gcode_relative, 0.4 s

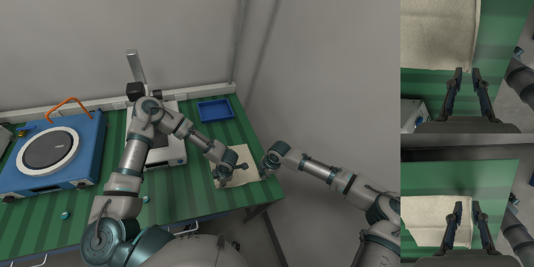R 496 -117 855, 1 -1 -100, -81 -58 0, 22. L 381 54 858, -1 0 -100, -81 -58 1, 22. Base. Camera 85 29 1636, 53 23 -81, 40 -92 0

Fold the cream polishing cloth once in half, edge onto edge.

T1 G91 G1 X-1.9 Y0.9 Z-4.1 A0.0 B0.0 C-0.2 S21.6
T2 G91 G1 X-1.9 Y1.4 Z-4.4 A0.0 B0.0 C-0.3 S21.7
